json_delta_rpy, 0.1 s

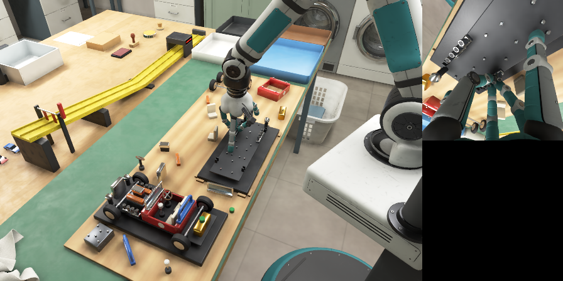R 500 94 66, 8 -14 -99, 95 30 3, 5, tips 0 -12 147, 96 -31 143, 6 7 148, -7 8 147, -89 -29 145. Base. Camera -86 715 730, 57 -50 -65, -66 -75 0

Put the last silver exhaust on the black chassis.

{"arm": {"grip": 0.04, "thumb": {"thumb_x": 0.0, "thumb_y": -1.5, "thumb_z": -0.3}, "index": {"index_x": 0.4, "index_y": 0.4, "index_z": -0.9}, "middle": {"middle_x": 1.2, "middle_y": 1.3, "middle_z": -0.2}, "ring": {"ring_x": -0.9, "ring_y": 1.2, "ring_z": -0.5}, "little": {"little_x": -1.4, "little_y": -0.5, "little_z": -0.6}}}
